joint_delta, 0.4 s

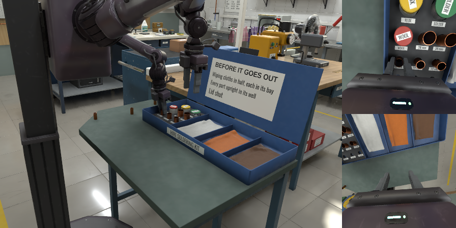R joints 127 49 -120 126 -75 19 163, 391 -194 282, -1 0 -100, 0 -100 0, 53. L joints 70 42 -99 94 -63 -25 146, 483 188 40, 18 3 -98, 13 -99 0, 23. Torso joints 785. Base. Camera -146 -984 562, 46 80 -37, 87 -49 3

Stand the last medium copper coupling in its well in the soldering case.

L500500500500500500500515 B500500500
